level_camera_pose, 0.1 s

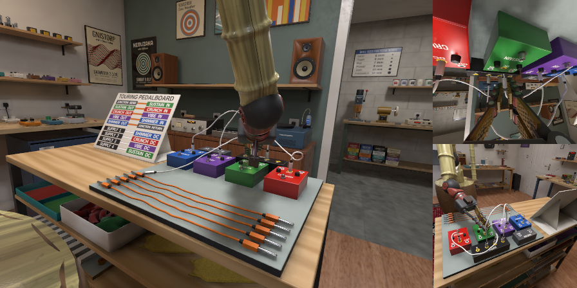R 121 146 672, 12 47 87, -99 0 13, 9. Camera 253, 1 20 98, 100 -4 0
R530537418512547587401500513009

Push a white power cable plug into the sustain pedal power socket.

R530537418512547587401500513005
